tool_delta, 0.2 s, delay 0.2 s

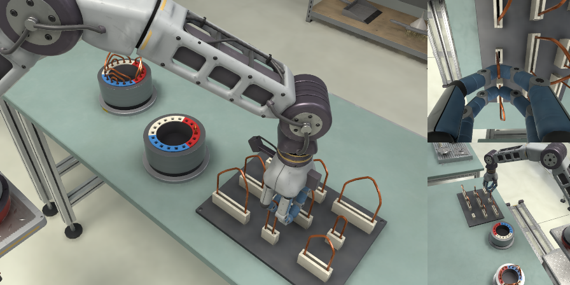R 137 654 478, 0 100 0, 66 0 75, 0, tips 18 -5 145, 18 5 145, -18 7 145, -18 -7 146. Base. Camera 1636, 1 71 71, 100 -1 0

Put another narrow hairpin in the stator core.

R500500490t500503499i500497498m500498499r500502499
